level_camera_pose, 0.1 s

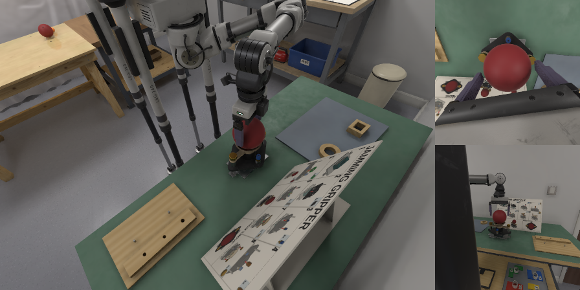R 55 448 425, 0 100 0, 54 0 84, 110. Base. Camera 618, -7 77 63, 100 9 0
R514612356500600500554500584110 B500500500

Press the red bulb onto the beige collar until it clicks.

R514602356500600500554500584110
